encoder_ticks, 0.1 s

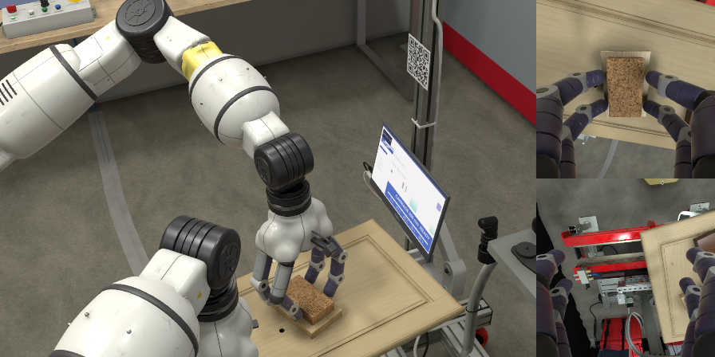R joints 109 22 -92 91 108 -95 -40, 675 -80 193, 0 0 -100, -35 94 0, 202, tips 29 -117 235, 29 116 235, -29 116 235, -29 -116 235. L joints -62 147 59 93 112 -71 98, 762 260 74, 6 -6 -100, -68 -73 0, 67, tips 29 46 234, 29 -47 234, -29 -46 234, -29 46 234. Torso joints 581. Camera 900 -724 1180, -15 77 -62, 99 13 -8
3287,2293,1005,3084,3273,969,1590,202,29,-117,235,29,116,235,-29,116,235,-29,-116,235,1342,3715,2723,3105,3325,1243,3159,67,29,46,234,29,-47,234,-29,-46,234,-29,46,234,581

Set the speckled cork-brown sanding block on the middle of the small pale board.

3287,2293,1004,3084,3273,969,1590,202,29,-117,235,29,116,235,-29,116,235,-29,-116,235,1355,3716,2736,3097,3337,1219,3154,113,29,71,234,29,-72,234,-29,-71,234,-29,72,234,582
